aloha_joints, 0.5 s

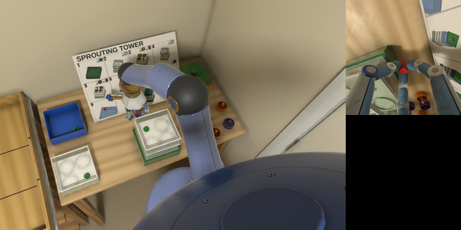R joints -7 29 7 104 -6 52 70, 490 80 90, -7 -5 -100, 59 -81 0, 12, tips 0 -14 146, 13 7 146, -11 6 146. Torso joints 543. Base. Camera -35 242 1047, 42 -27 -86, -41 -91 9
[-0.114, 0.500, 0.114, 1.812, -0.109, 0.912, 1.228, 0.08, 0.000, -0.014, 0.146, 0.013, 0.007, 0.146, -0.011, 0.006, 0.146, 0.543, 0.000, 0.000, 0.000]

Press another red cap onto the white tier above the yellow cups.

[-0.080, 0.263, 0.172, 1.861, -0.112, 1.093, 0.948, 0.00, 0.000, 0.002, 0.138, -0.006, -0.004, 0.134, 0.008, -0.005, 0.133, 0.543, 0.000, 0.000, 0.000]
